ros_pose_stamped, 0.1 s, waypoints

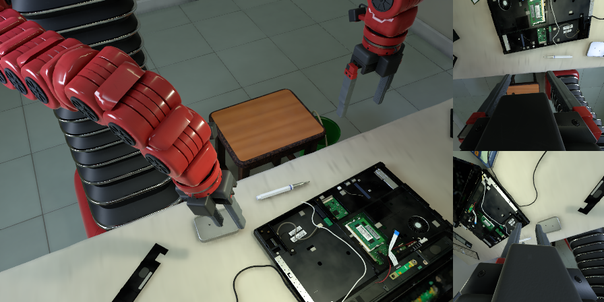R 693 104 169, 6 29 -95, -63 -73 -27, 30. L 598 439 234, 0 0 -100, 0 -100 0, 80. Camera 1018 -49 763, -60 27 -75, 43 91 -1
right_pose: {position: {x: 0.6927, y: 0.1038, z: 0.1689}, orientation: {x: -0.929, y: 0.337, z: 0.020, w: 0.150}}
right_gripper: {position: 0.0303}
left_pose: {position: {x: 0.5984, y: 0.4394, z: 0.2337}, orientation: {x: 1.000, y: 0.001, z: -0.001, w: 0.001}}
left_gripper: {position: 0.0800}

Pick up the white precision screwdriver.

right_pose: {position: {x: 0.6731, y: 0.1495, z: 0.1467}, orientation: {x: -0.888, y: 0.418, z: 0.050, w: 0.185}}
left_pose: {position: {x: 0.5988, y: 0.4393, z: 0.2341}, orientation: {x: 1.000, y: 0.001, z: -0.001, w: 0.001}}
